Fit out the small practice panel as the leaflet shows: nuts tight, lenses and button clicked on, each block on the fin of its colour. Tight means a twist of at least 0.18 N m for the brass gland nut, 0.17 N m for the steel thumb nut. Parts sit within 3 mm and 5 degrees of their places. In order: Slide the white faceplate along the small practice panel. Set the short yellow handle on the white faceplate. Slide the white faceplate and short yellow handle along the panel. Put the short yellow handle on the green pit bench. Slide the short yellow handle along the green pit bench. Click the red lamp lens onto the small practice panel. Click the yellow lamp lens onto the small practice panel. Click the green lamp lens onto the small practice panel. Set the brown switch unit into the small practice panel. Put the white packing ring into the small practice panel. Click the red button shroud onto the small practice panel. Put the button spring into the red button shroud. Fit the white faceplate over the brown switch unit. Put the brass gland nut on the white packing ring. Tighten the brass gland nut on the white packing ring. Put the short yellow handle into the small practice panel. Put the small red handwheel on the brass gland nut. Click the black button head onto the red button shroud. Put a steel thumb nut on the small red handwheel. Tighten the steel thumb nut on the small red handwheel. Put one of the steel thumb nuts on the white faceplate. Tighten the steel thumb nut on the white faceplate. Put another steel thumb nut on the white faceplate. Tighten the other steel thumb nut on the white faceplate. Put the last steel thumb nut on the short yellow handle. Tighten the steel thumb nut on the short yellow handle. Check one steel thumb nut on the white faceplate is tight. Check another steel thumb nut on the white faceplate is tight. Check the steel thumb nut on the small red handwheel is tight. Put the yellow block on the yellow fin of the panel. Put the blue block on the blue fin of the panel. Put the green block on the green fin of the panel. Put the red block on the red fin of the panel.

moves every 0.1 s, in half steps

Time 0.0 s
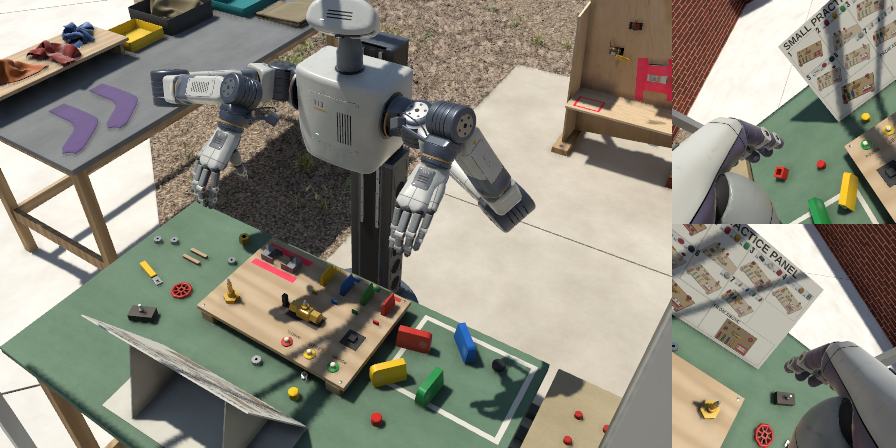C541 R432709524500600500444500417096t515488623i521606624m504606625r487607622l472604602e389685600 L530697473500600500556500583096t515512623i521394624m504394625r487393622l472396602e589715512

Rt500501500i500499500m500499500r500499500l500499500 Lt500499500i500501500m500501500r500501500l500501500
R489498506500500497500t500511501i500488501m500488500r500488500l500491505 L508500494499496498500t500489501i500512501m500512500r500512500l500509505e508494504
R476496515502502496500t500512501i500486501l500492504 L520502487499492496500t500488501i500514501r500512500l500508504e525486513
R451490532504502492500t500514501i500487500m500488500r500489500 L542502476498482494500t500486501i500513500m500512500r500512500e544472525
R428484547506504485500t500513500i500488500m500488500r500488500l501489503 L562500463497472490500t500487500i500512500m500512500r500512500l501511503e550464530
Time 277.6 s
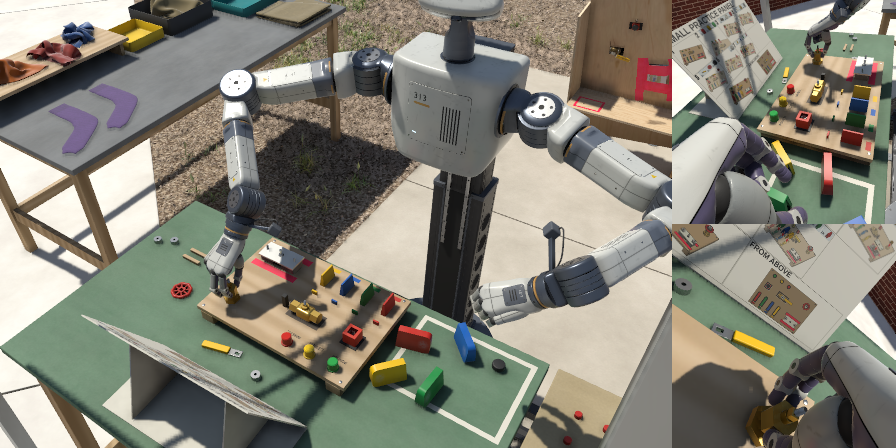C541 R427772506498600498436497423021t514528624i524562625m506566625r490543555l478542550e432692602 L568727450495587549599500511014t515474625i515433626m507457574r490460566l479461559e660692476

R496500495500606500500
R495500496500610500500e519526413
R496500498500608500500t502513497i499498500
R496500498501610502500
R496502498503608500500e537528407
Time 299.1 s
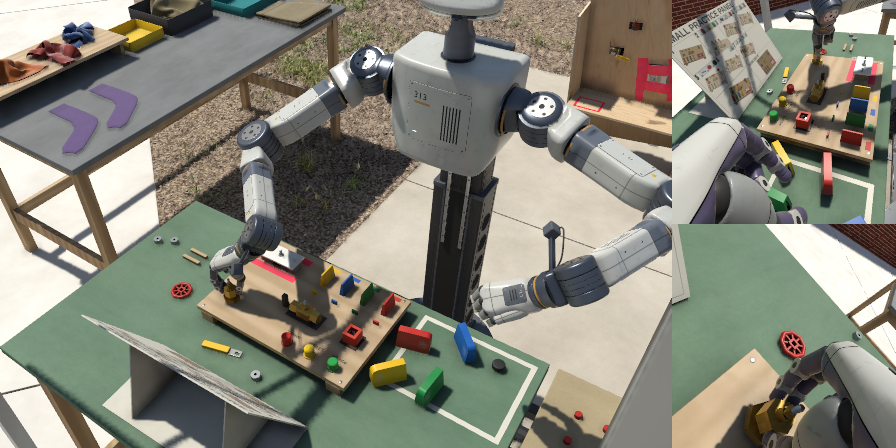C541 R427773507500600500408500540021t514528624i524564625m506563625r489542556l478542551e444717582 L568727450495587549599500511014t515474625i515433626m507457574r490460566l479461559e659692476

R499502496502542503500t506515496i499493498m500496498
hold
hold
hold
R498500497t504509498i499495499m500497499
R496498498t501502500i500499500m500499500
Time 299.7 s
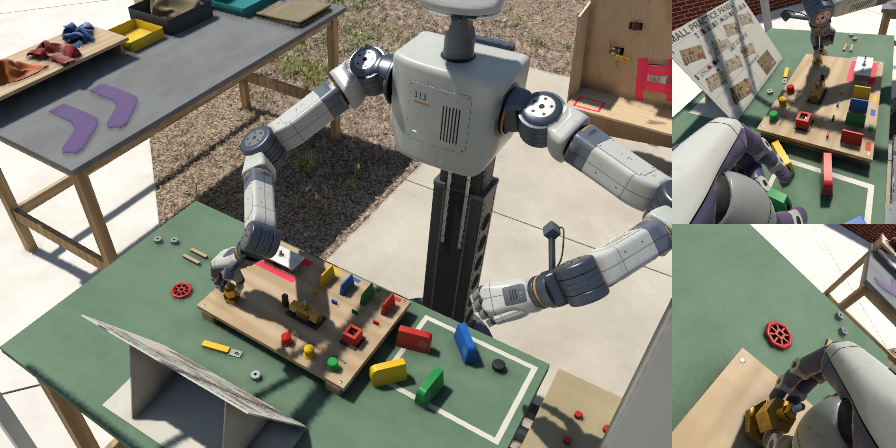C541 R427773507499600501413499549021t514528624i524565625m506563625r489542556l478542551e447718577 L568727450495587549599500511014t515474625i515433626m507457574r490460566l479461559e660692476

Rt500498500i500501500m500501500
R496498498500494500500t500496500i500503500m500504500
R498498497500460500500t501494500i500507500m500508500r500500501l500500501e480484530
R499498498502420499500t501492500i500508500m500511500r500500503l500499504
R500498503502396499500t501495500m500509500r500499503l501497504
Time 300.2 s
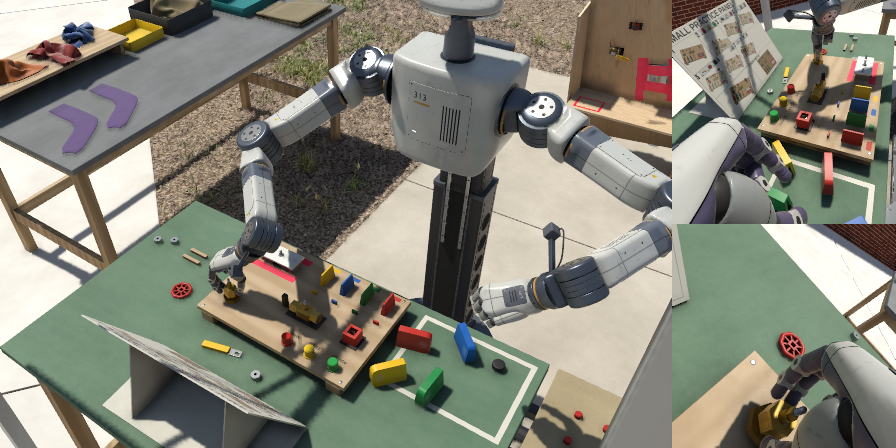C541 R427773506499600501403499525035t514521624i524571625m506572625r490542557l478541552e443716583 L568728450495587549599500511014t515474625i515433626m507457574r490460566l479461559e660692476

R500498503500392500500t501498500m500503500r500498507l501499504
R500500503499392498500l500500502e468466590
R500502500500388500500r500500504l500500502
R500502500500390500500r500500502l500500502
R500500500499392498500r500500502
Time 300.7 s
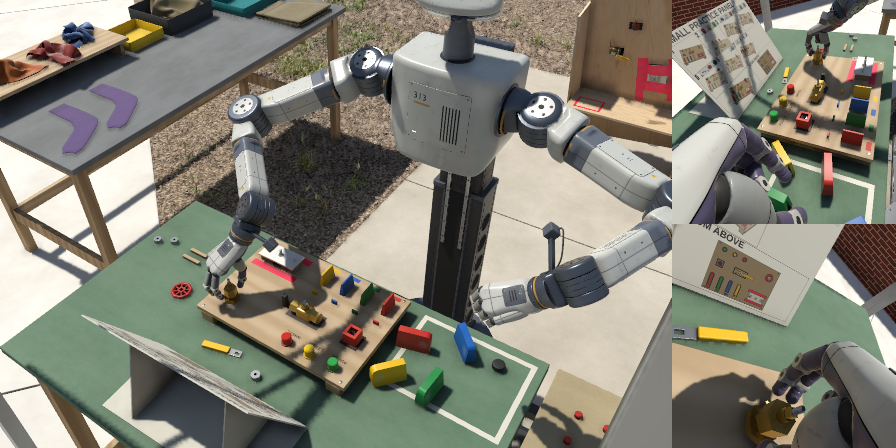C541 R427773507499600501422500437040t515519624i524574625m506575625r490541564l478540557e436708604 L568727450495587549599500511014t515474625i515433626m507457574r490460566l479461559e660692476

R498500501499402498500l501500502e487460542
R497498500499414498500
R497500500499420498500
R497500500499424498500l500499501
R497500500500430500500
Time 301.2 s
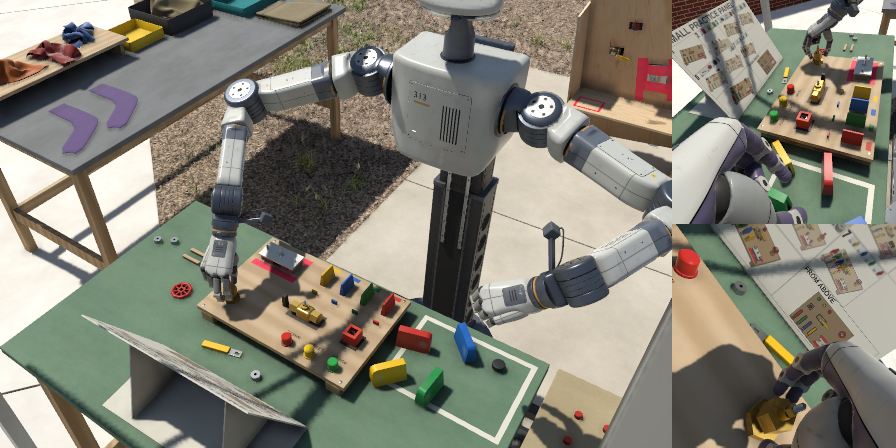C541 R426773507499600501486501401040t515519624i524574625m506575625r490540566l479539559e434701609 L568727450495587549599500511014t515474625i515433626m507457574r490460566l479461559e660692476

R499496498500430500500
R499498498500426500500
R499498498499422498500e511534464
R502500499500414497500
R502502499502404499500
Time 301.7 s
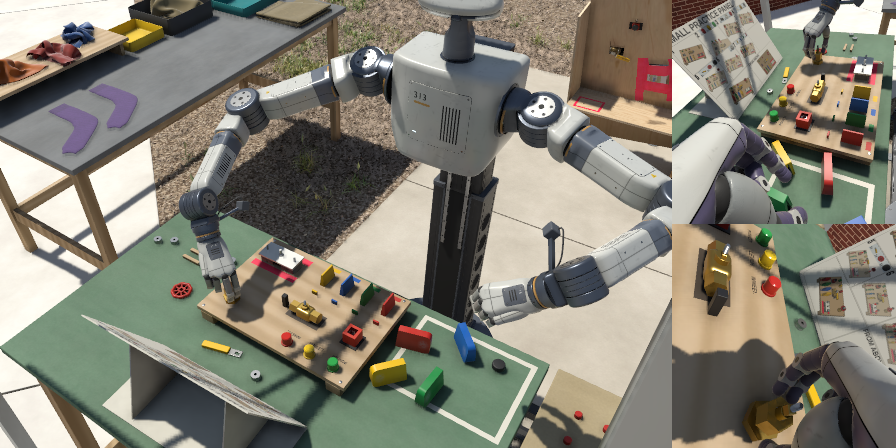C541 R426773507500600501548501413040t515519624i524574625m506575625r490540566l478539559e436706602 L568727450495587549599500511014t515474625i515433626m507457574r490460566l479461559e660692476

R500500497500394500500
R499502498500390500500
R500502500502408499500
R501500502502446499500
hold
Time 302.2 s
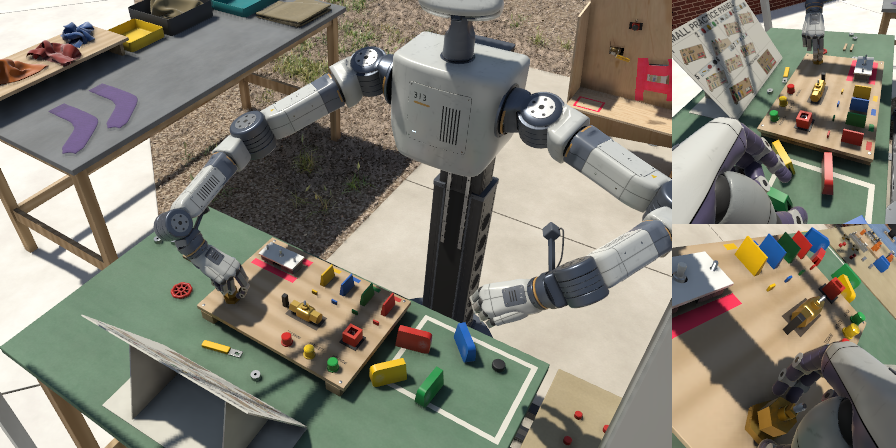C541 R426773506501600500596499470040t515519624i524574625m506575625r490540566l478539559e442708577 L568728450495587549599500511014t515474625i515433626m507457574r490460566l479461559e660692476

R498500504
hold
Rt500504500i500495500m500495500
Rt500505500
Ri500495500m500495500
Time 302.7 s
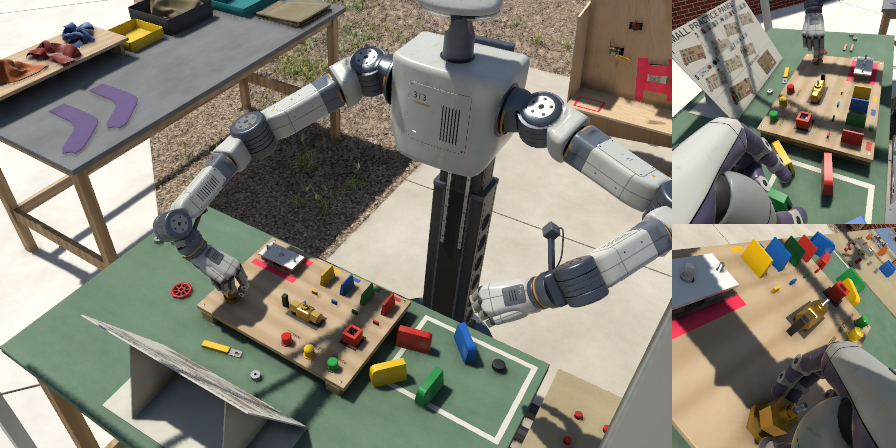C541 R426773507500600500596500472034t515522624i524570625m506571625r490540566l478539559e442707577 L568727450495587549599500511014t515474625i515433626m507457574r490460566l479461559e660692476

Rt500504500i500495500m500495500
Rt500503500i500495500m500495500
Rt500504500i499500500m500499500
Rt500504500m500501500
Rt500504500
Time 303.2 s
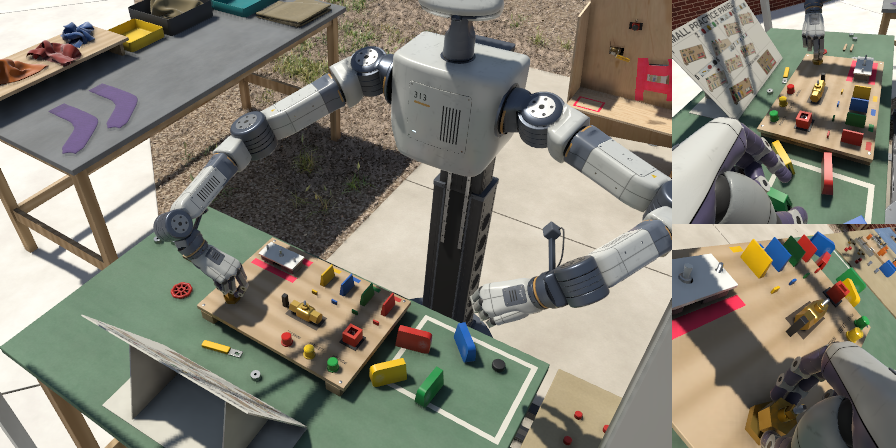C541 R426773507500600500596500472026t515527624i523568626m506568626r490540566l478539559e442707577 L568727450495587549599500511014t515474625i515433626m507457574r490460566l479461559e660692476

R498502501500504500500t500501500i500498500m500498500
R500502500500538503500t500505499i500494499m500494498r500500499l501501499
R500504500500578503500t501511497i499491498m500491497r500500497l501501497e469502599
R500502503498602501500t501514496i499492498m500491497
R500500503499608498500t503515496i499492498r500500497l501500497
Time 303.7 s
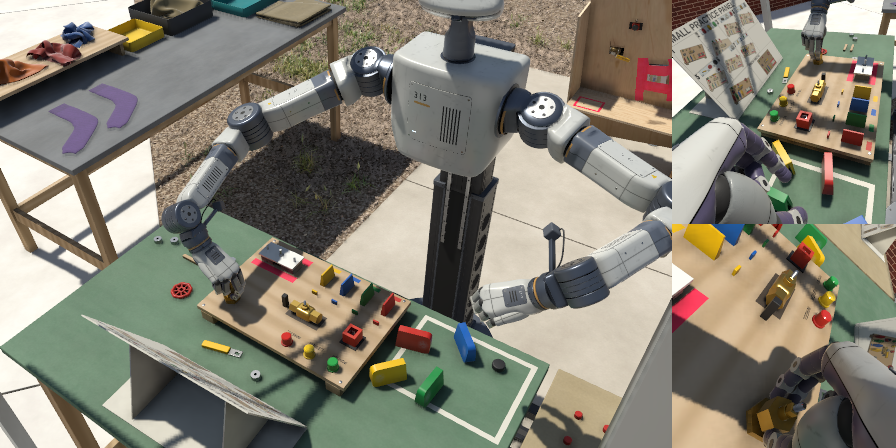C541 R426773507499600501575502434021t514529624i524566625m506565625r490540564l479540557e437708592 L568727450495587549599500511014t515474625i515433626m507457574r490460566l479461559e660692476

R500500503497600500500i499491498r500500497
R500500500497594500500l500500498
R502500499497586500500r500500497l500500498
R502500499498578501500
R502502499500574500500r500501497l500501498
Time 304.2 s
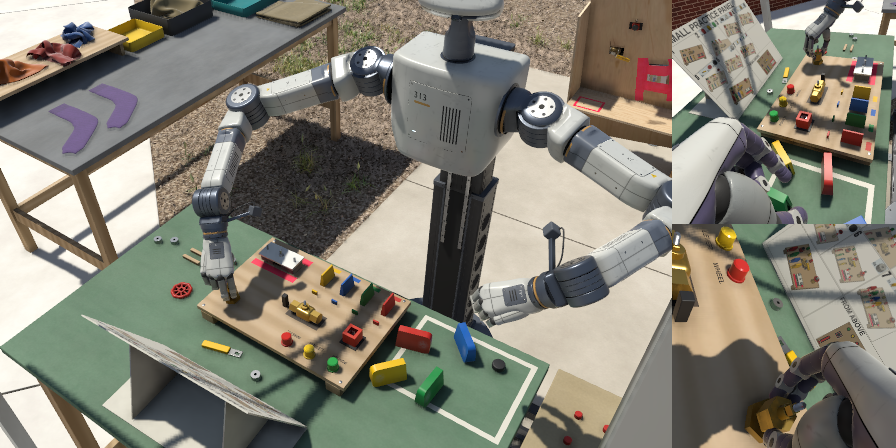C541 R426773507499600501508501400021t514530624i524566626m506564625r490540560l479540554e435704608 L568727450495587549599500511014t515474625i515433626m507457574r490460566l479461559e660692476

R502502499500574500500
R502502499500578500500
R502500499498580501500t504515496r500501498l500501498
R500502497498588501500
R500502497498600501500
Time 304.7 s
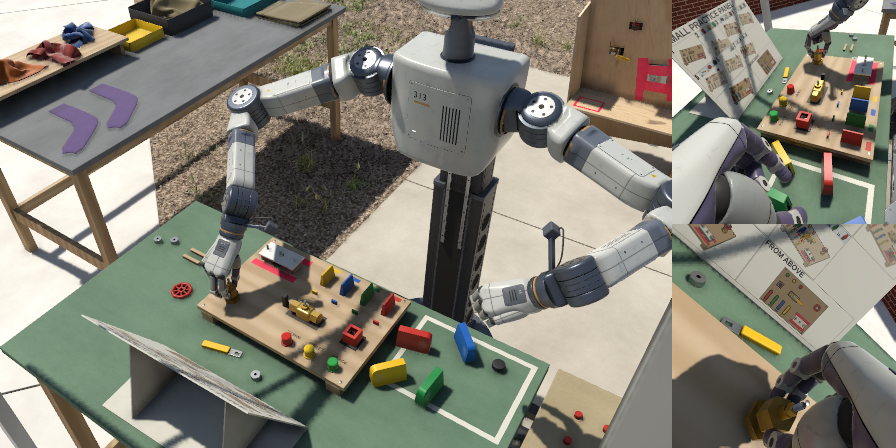C541 R426773507499600501444500417020t514529624i524565625m506564625r490542557l478541551e436707609 L568727450495587549599500511014t515474625i515433626m507457574r490460566l479461559e660692476

R501502494498608501500m500496499r500501499
R501502494500610500500
R499502496500612500500e527538409
R499502496501610502500
R498502494501610502500
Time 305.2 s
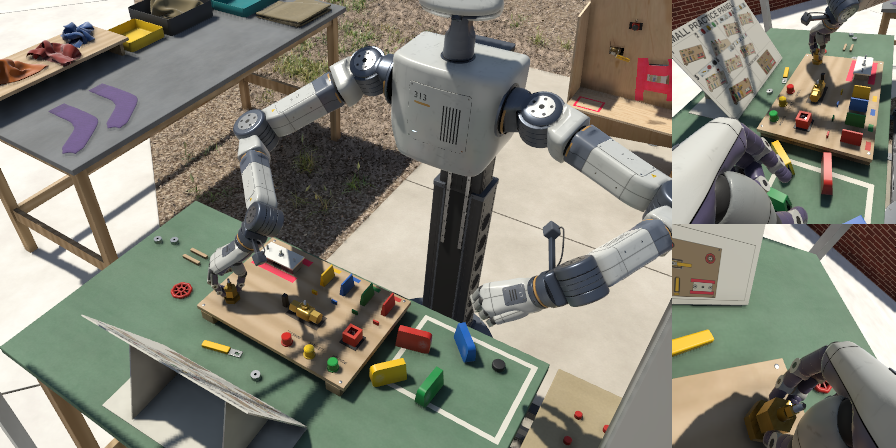C541 R427773507499600499400499494021t513529624i524565625m506564625r490543556l478541551e441717591 L568727450495587549599500511014t515474625i515433626m507457574r490460566l479461559e660692476

R498504494503610500500t506516496
R499502496503584500500e536514422
R498502497503544500500t508516496i499493498
hold
hold
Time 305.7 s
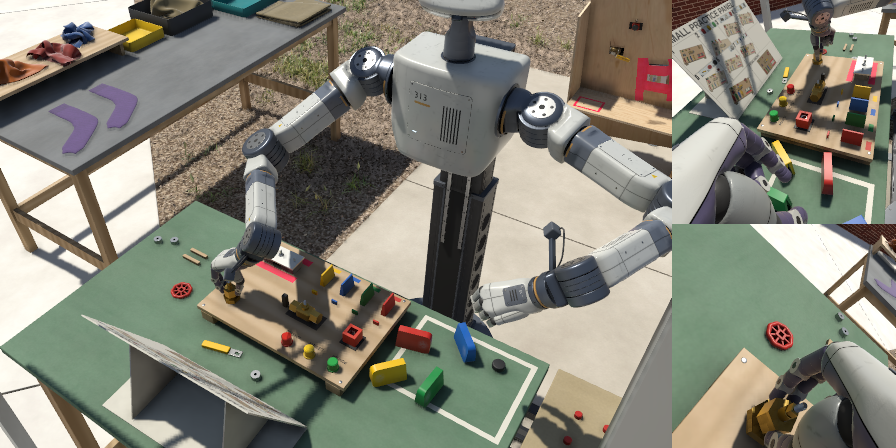C541 R427773507499600501413498548021t512529624i524565625m506564625r490543556l478541551e448721577 L568727450495587549599500511014t515474625i515433626m507457574r490460566l479461559e660692476

Rt506511497i499495498m500497499
R498500497t501503500i500498500m500499500
Rt499499500i500501500m500501500
R498498497499494498500t500497500i500503500m500504500
R499500498500460497500t501495500i500506500m500506500
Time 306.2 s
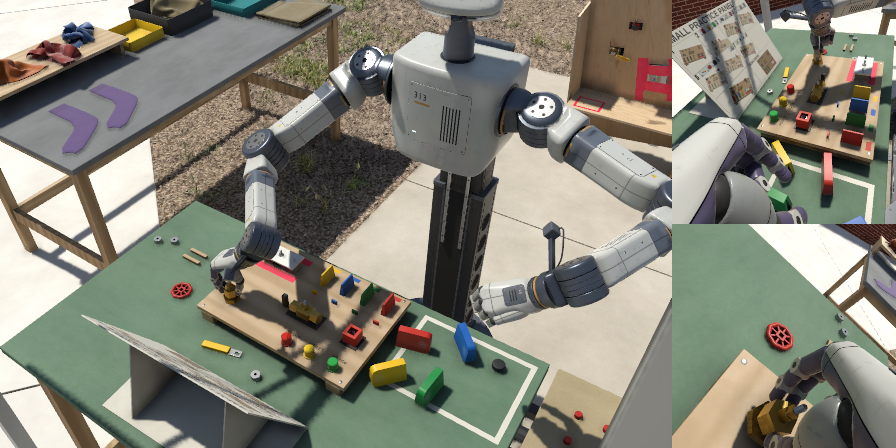C541 R427773506499600500412499547025t511526625i524566625m506566625r490543556l478541551e448720577 L568727450495587549599500511014t515474625i515433626m507457574r490460566l479461559e660692476

R500500500502420499500t503491500i500509500m500510500r500497503l500499501
R501500504502396499500t502493500m500509500r500498506l501498505e459474589
R501500504502392499500t502497500i500503500m500504500r500499505l500499504
R500500503502390499500r500500503l501499506
R501502502502388499500m500498500r500500502e471462587
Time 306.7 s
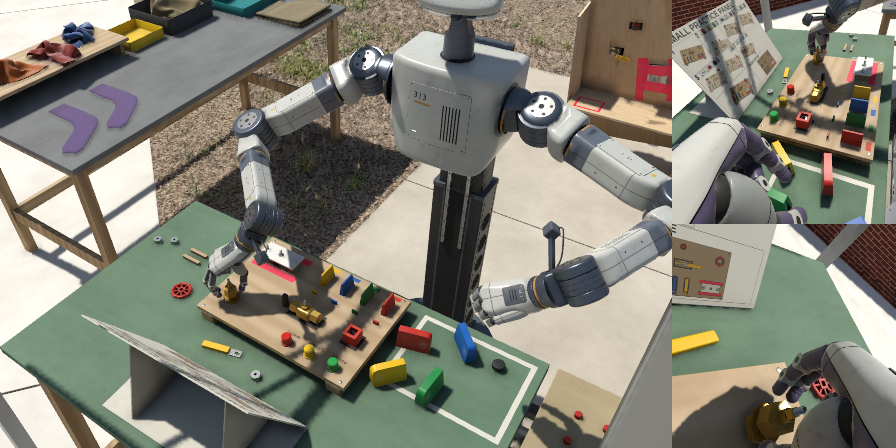C541 R427773507499600501405499470041t515519625i524574626m506576625r490540561l478540556e440715596 L568727450495587549599500511014t515474625i515433626m507457574r490460566l479461559e660692476

R501500502500390497500r500500502l501499504
R500500503500392497500r500500502l500500502
R498500501499402498500r500500502e485458544
R498500501499412498500r500500502
R497498500499418498500r500500502
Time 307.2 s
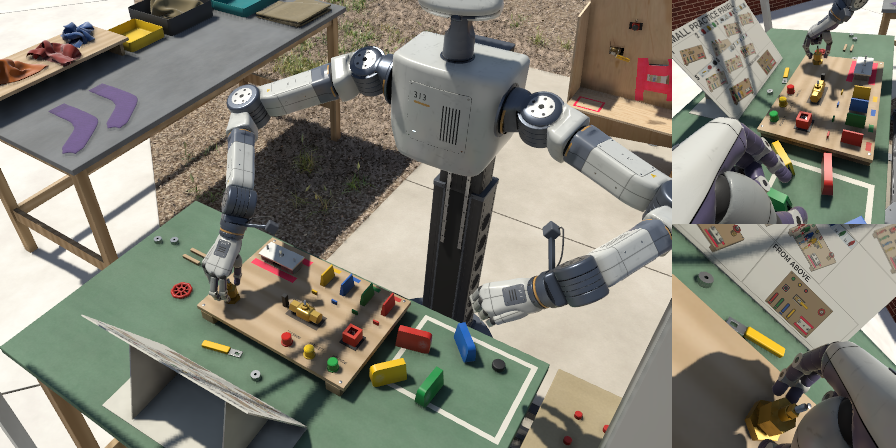C541 R427773507499600501461501408040t515519625i524574626m506574625r490540565l479539559e435705609 L568727450495587549599500511014t515474625i515433626m507457574r490460566l479461559e660692476

R497500500500424497500
R496498498499428498500
R499498498499428498500
R499498498499426498500
R499500498499422498500
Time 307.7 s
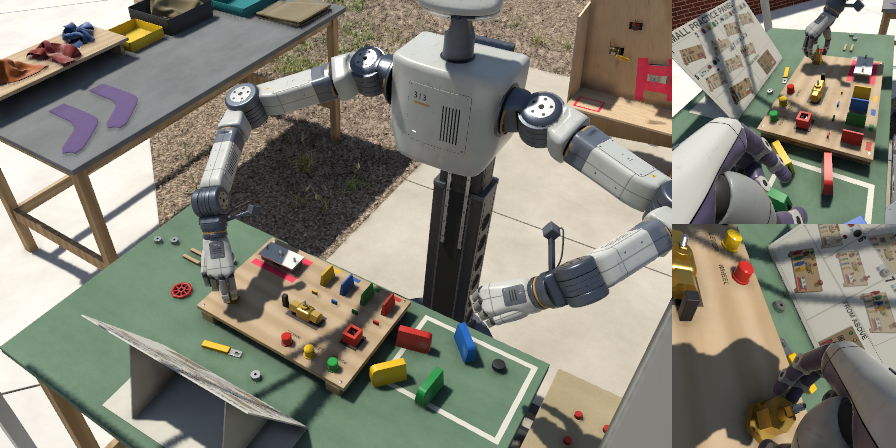C541 R426773507499600501524501403040t515519625i524574626m506574625r490540566l479539559e435704606 L568727450495587549599500511014t515474625i515433626m507457574r490460566l479461559e660692476

R500500497500412500500
R502500499502402499500e513512412
R502500499502394499500
R499502498502390499500
R502504499500410500500
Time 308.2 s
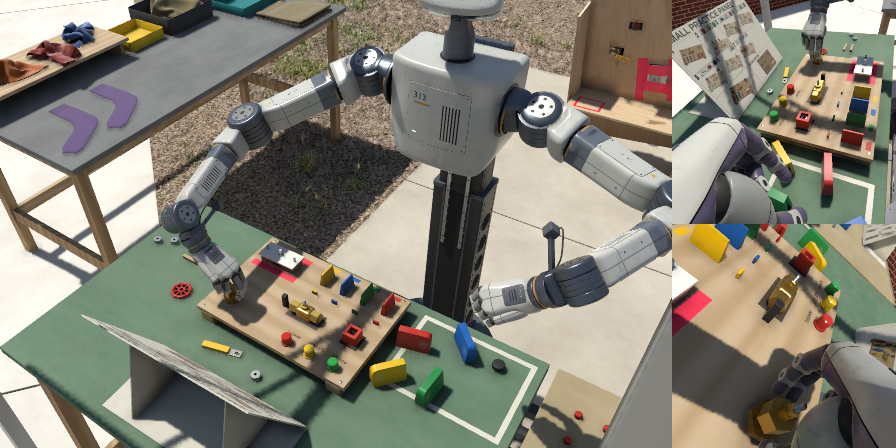C541 R426773507500600500588500452040t515519625i524574626m506574625r490540566l479539559e439707585 L568727450495587549599500511014t515474625i515433626m507457574r490460566l479461559e659692476

R502500499500452500500
R498500501501486502500
hold
hold
R500500500
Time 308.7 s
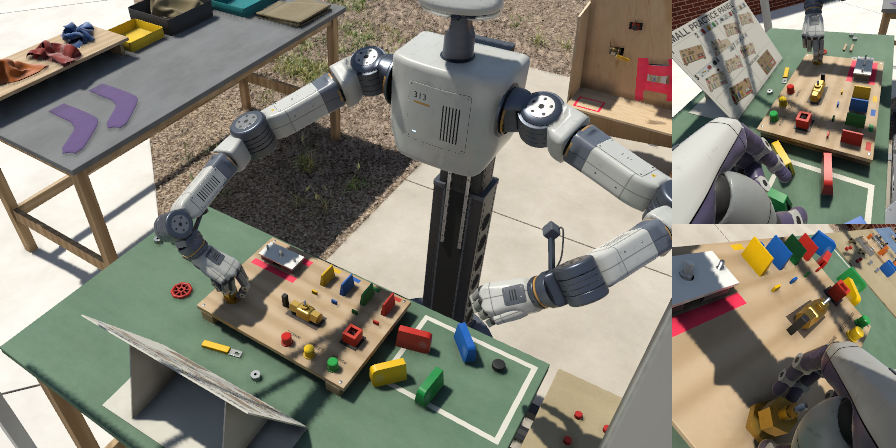C541 R426773507500600500596500472040t515519625i524574626m506574625r490540566l479539559e442707577 L568727450495587549599500511014t515474625i515433626m507457574r490460566l479461559e659692476

hold
Rt500506500i500494500m500495500
hold
Rt500505500i500494500m500495500
Rt500505500i500494500m500495500
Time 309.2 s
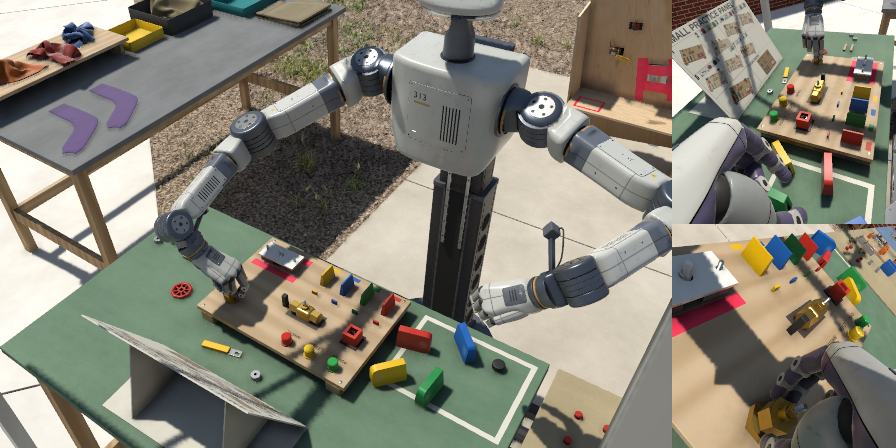C541 R426773507500600500596500472029t515525625i524568626m506570625r490540566l479539559e442707577 L568727450495587549599500511014t515474625i515433626m507457574r490460566l479461559e660692476

Rt500505500i500494500m500495500
Rt500505500i500499500m500498500
Rt500503499i499497499m500498499
Rt501509497i499494498m500496498r500500499l500500499
Rt501514496i498491497m500493497r500500497l501500497
Rt501515495i498490497m500492497
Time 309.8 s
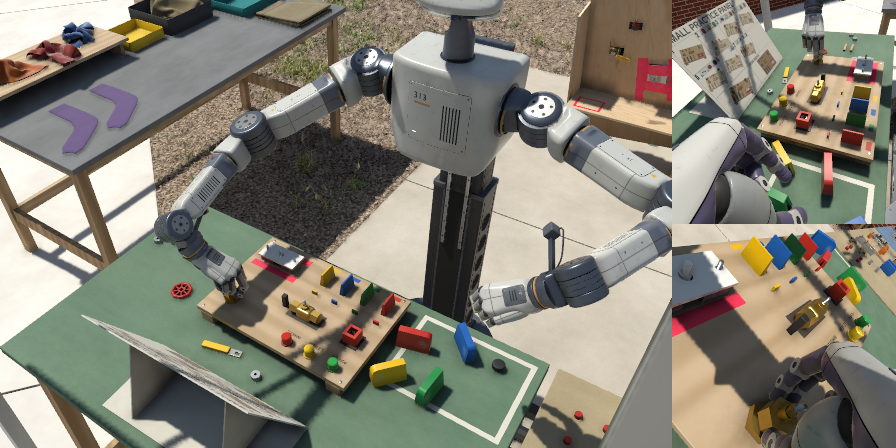C541 R426774506500600500596500472023t515528624i524566626m506567625r490540565l479539558e442707577 L568727450495587549599500511014t515474625i515433626m507457574r490460566l479461559e660692476

R500500500500522500500t501515496r500500497l501501497
R500502500501562502500r500500497l501500498e474500575
R498502501500594500500m500494498l500500498
R500500503500606500500t503515496m500496499r500500497l500500498
R501500502497602500500
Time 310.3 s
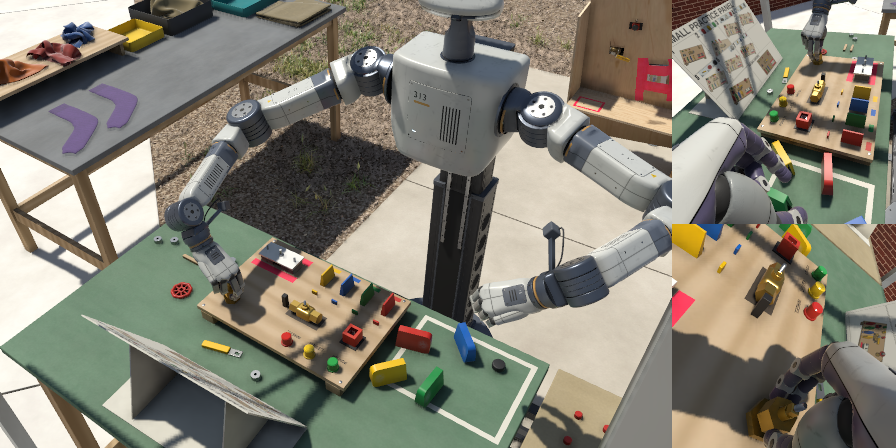C541 R426774507499600501568501427021t513529624i524565625m506565625r490540560l479540554e437707594 L568727450495587549599500511014t515474625i515433626m507457574r490460566l479461559e660692476

R501500502497594500500t504514496m500495498r500501497l500501498e484478582
R500500500498584501500
R500500500498578501500
R503500500498572501500i499490497r499501498l500501498
R503500500498572501500e499496521
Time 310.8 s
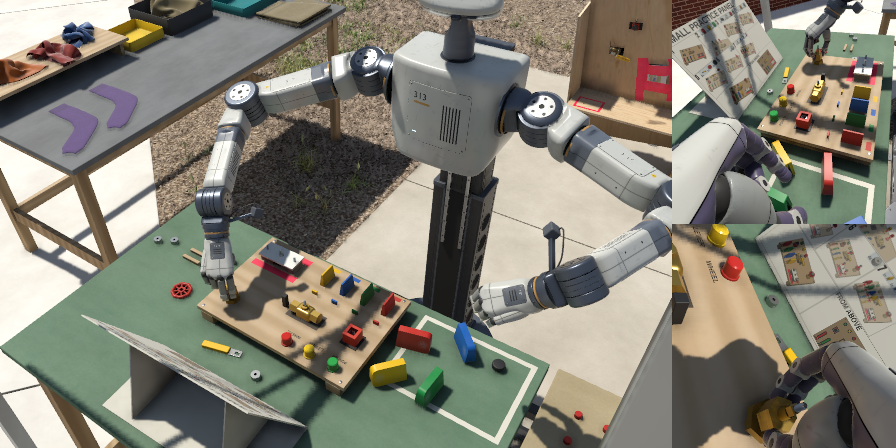C541 R426774507499600501503501400021t514529624i524565625m506565624r490541557l479541552e434702608 L568727450495587549599500511014t515474625i515433626m507457574r490460566l479461559e660692476

R503500500500572500500
R503500500500576500500r500502499
R502500499500578500500
R502500499498588501500
R502500499498600501500
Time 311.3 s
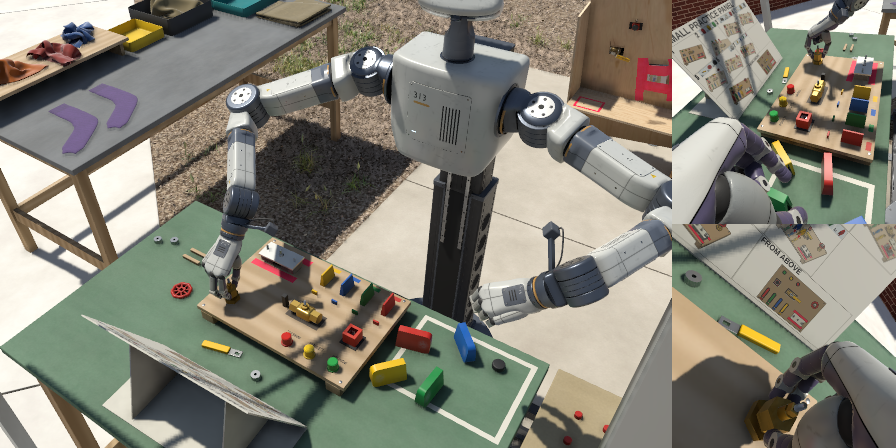C541 R426774507500600500441500419021t514529624i524565625m506565624r490543556l478541551e435706608 L568727450495587549599500511014t515474625i515433626m507457574r490460566l479461559e660692476

R500500497501608502500
R500500497501612502500e521536419
R500500497501612502500t505515496
R500500497501610502500
R500500497501612502500
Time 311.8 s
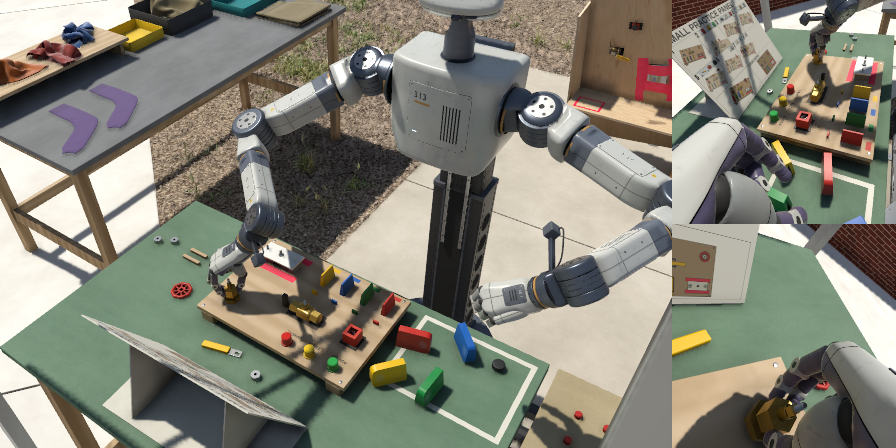C541 R427774507500600500400500498021t513529624i524565625m506564624r490543555l478541551e441715590 L568727450495587549599500511014t515474625i515433626m507457574r490460566l479461559e659692476

R499500498501608502500e542524403
R499500498503578500500
hold
R499500498502510499500t507515496
hold
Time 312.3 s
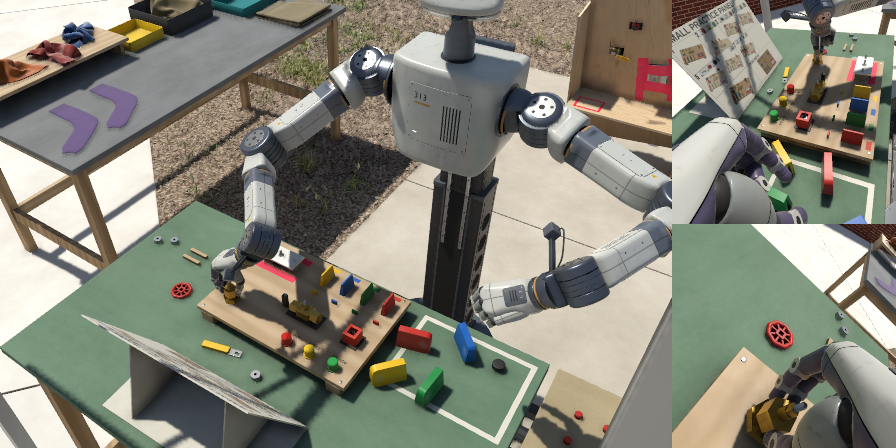C541 R427774507499600500413499549021t513529624i524564625m506564624r490543555l478541551e447719577 L568727450495587549599500511014t515474625i515433626m507457574r490460566l479461559e660692476

hold
Rt504510498i499494499m500498500
R498498497t500502500i500499500m500499500
Rt499498500i500502500m500502500
R496498498502492499500t500496500i500504500m500504500
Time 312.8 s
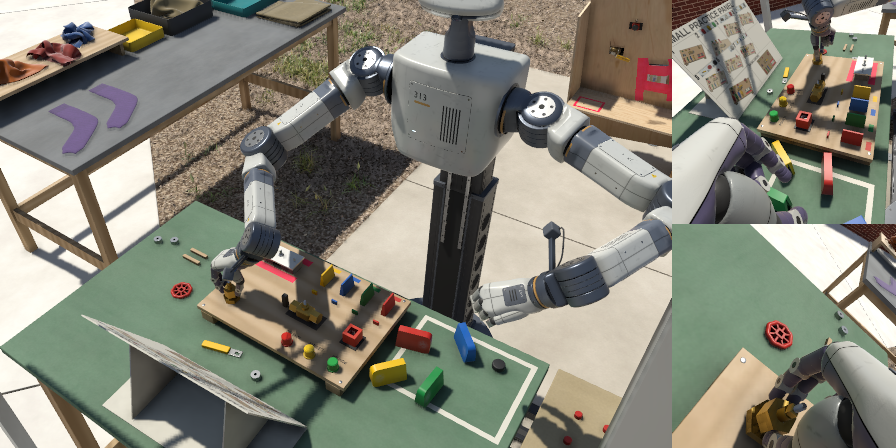C541 R427773507499600500413499549023t513527624i524566626m506565625r490543555l478541551e447719577 L568727450495587549599500511014t515474625i515433626m507457574r490460566l479461559e660692476

R499498498502456499500t501493500i500508500m500508500r500499501l500499501
R500500500502414499500t502492500i500507500m500510500r500499502l501497503
R502500503502388499500t502495500m500506500r500498506l500498505e456470594
R501500504502382499500t501498500i499502500r500499504
R500500503500382497500r500497504l500500502
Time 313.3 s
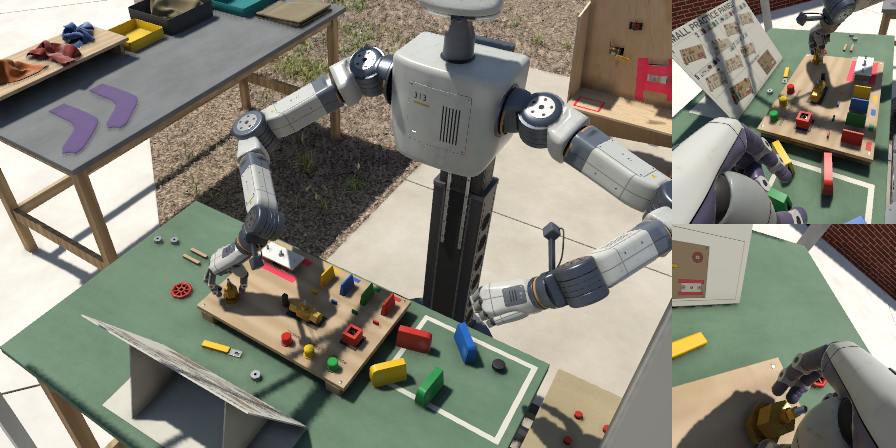C541 R427773507499600501401499483040t515519624i524574625m506575625r490541560l478539555e440714592 L568727450495587549599500511014t515474625i515433626m507457574r490460566l479461559e660692476

R501502502500384497500r500498503l500501503e475460589
R501500502499384498500r500499503
R503498500499384498500r500500502e482450559
R500498500499402498500r500500502l501500501
R497498500499418498500r500500502
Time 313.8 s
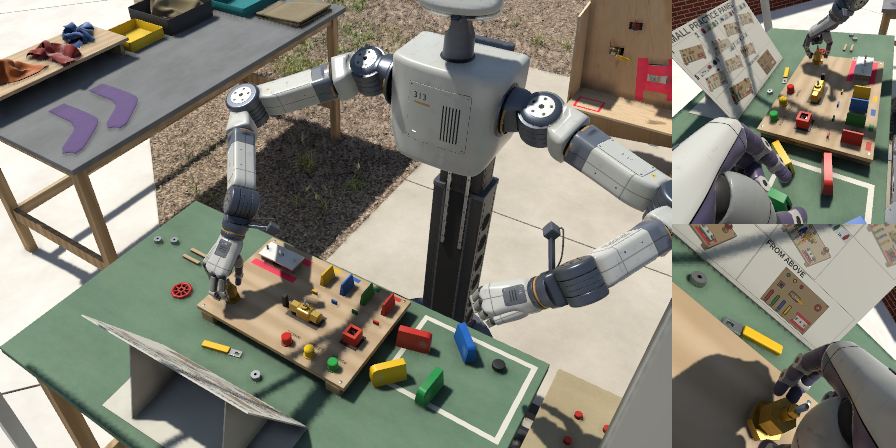C541 R427773507499600501457501410041t515519624i523574626m506575625r490539564l478540558e435703609 L568727450495587549599500511014t515474625i515433626m507457574r490460566l479461559e660692476

R497500500499426498500r500501501l501500501
R496500498499430498500r500501501l500499501
R499502498499432498500
R499502498499432498500
R500502500500440500500
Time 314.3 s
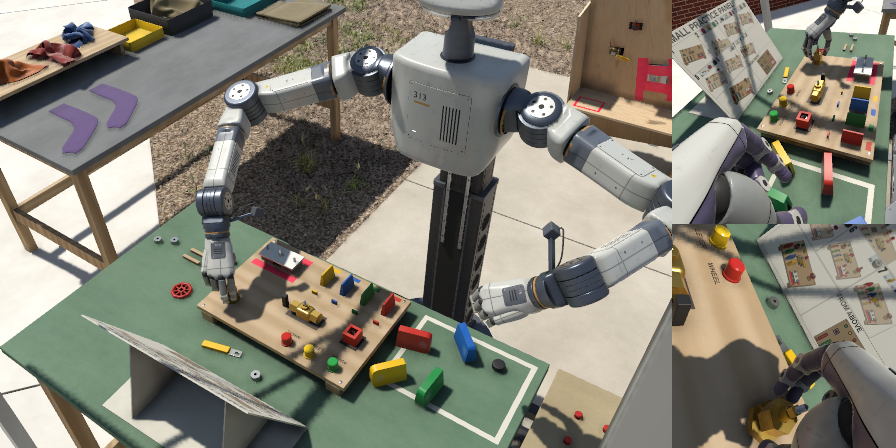C541 R426774507499600501516501401041t515519624i523574626m506575625r490540566l478539559e434702607 L568727450495587549599500511014t515474625i515433626m507457574r490460566l479461559e660692476

R500500500500464500500
R502500499
hold
hold
hold
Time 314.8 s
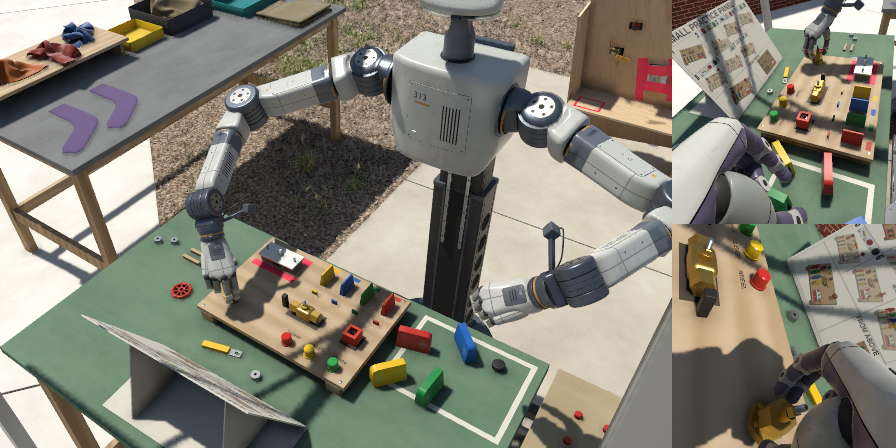C541 R426774507499600500531501405041t515519624i523574626m506575625r490540566l478539559e435703605 L568727450495587549599500511014t515474625i515433626m507457574r490460566l479461559e660692476

hold
hold
R501500502
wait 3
Rt500505500i500495500m500496501
hold
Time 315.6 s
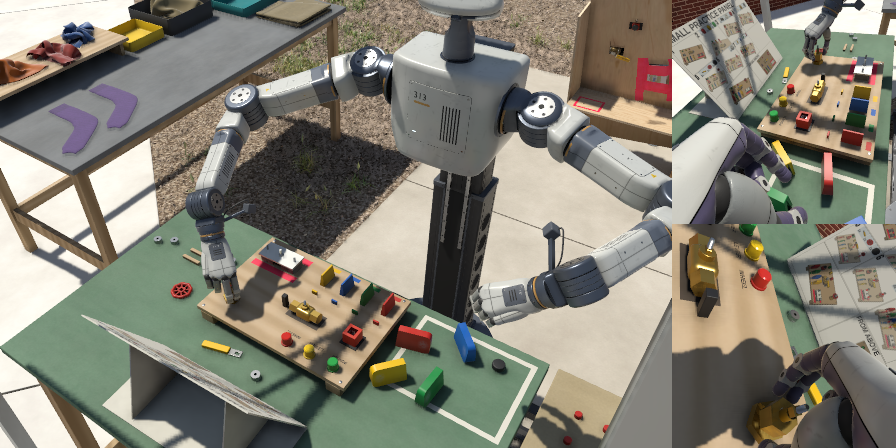C541 R426774507499600500531501405039t515520624i523573626m506574625r490540566l478539559e435703605 L568727450495587549599500511014t515474625i515433626m507457574r490460566l479461559e660692476

Rt500505500i500494500m500496500
Rt500504500i500494500m500494500
Rt500504500i500494500
Rt500504500i500499500m500495500
Rt500504500m500499500
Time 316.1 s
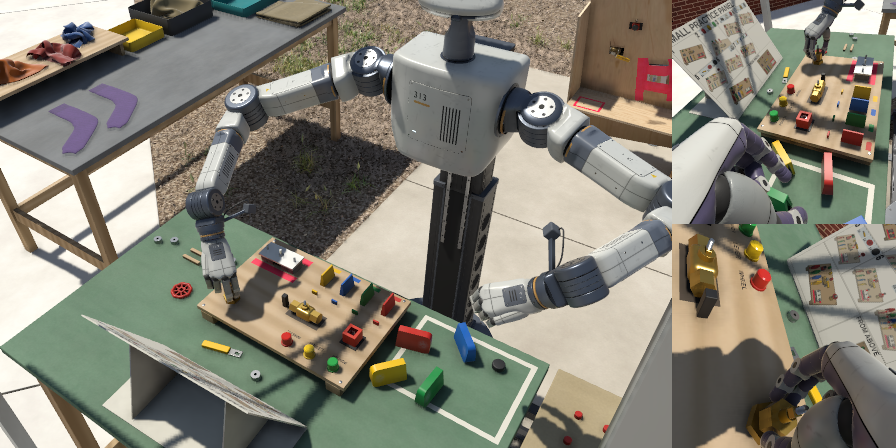C541 R427774507499600500531501405025t515527625i524567626m506567626r490540566l478539559e435703605 L568727450495587549599500511014t515474625i515433626m507457574r490460566l479461559e660692476

Rt500503499i500495499m500498499
Rt501513496i499489497m500493497r500500498l501500498
Rt502523492i498484495m500487495r500500497
R498500501500508500500t503527490i497483494m499485494l501500497
R498500501500532500500r500500497e495482514
R498500501500556500500r500500497l501500497
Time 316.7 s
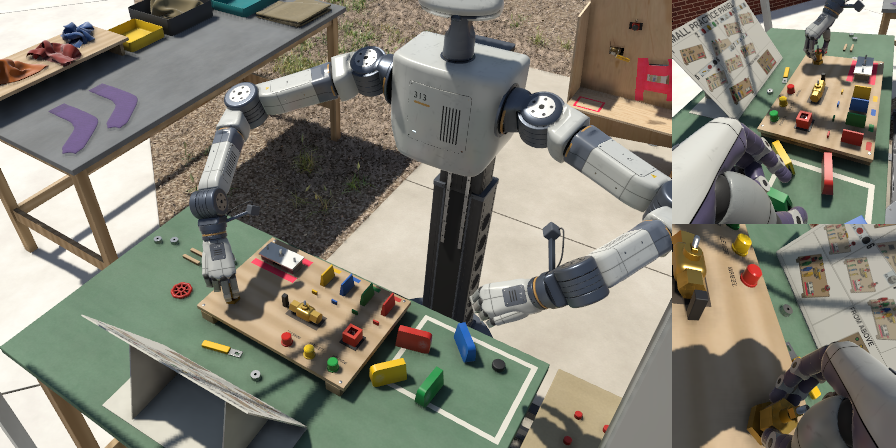C541 R427774507499600501518501402021t516529624i524565625m506565625r490540562l479539556e434702606 L568727450495587549599500511014t515474625i515433626m507457574r490460566l479461559e660692476

R500500503499566498500i498484495r500500497
R500500503499570498500r500500497l500500498e503514520
R500500500500574500500t501525491r500500497l500500498e512542519
R500500500500576500500e519562508
R498500501500588500500e522566493
